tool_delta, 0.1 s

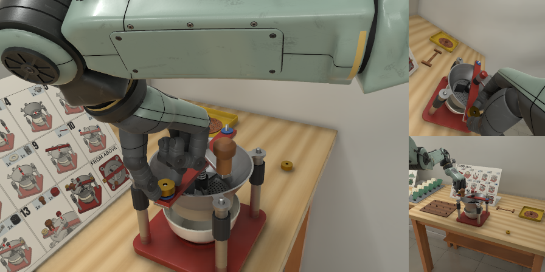R -58 294 390, 0 100 0, 66 0 75, 9, tips 19 36 148, 21 75 150, 8 54 76, -14 52 67. Base. Camera 482, -1 50 87, 100 2 0

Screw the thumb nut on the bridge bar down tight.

R500499500500500497501t500499500i500501500m500500501r500500500 B500500500
